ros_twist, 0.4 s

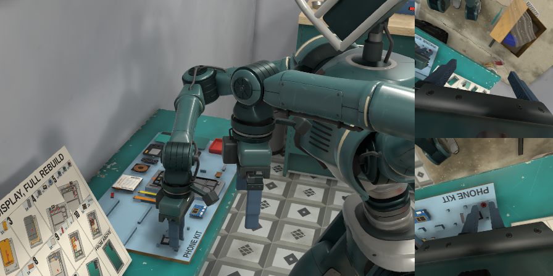R 410 -8 824, 0 0 -100, 34 94 0, 23. L 307 282 1098, 0 0 -100, 0 100 0, 110. Base. Camera 456 1147 1625, -8 -90 -43, -100 7 4

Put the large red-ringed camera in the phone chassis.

right_twist: {linear: {x: 0.000, y: 0.001, z: -0.021}, angular: {x: 0.00, y: 0.00, z: 0.00}}
right_gripper: {position: 0.023}
left_twist: {linear: {x: 0.000, y: 0.000, z: 0.000}, angular: {x: 0.00, y: 0.00, z: 0.00}}
left_gripper: {position: 0.110}
cmd_vel: {linear: {x: 0.000, y: 0.000}, angular: {z: 0.000}}
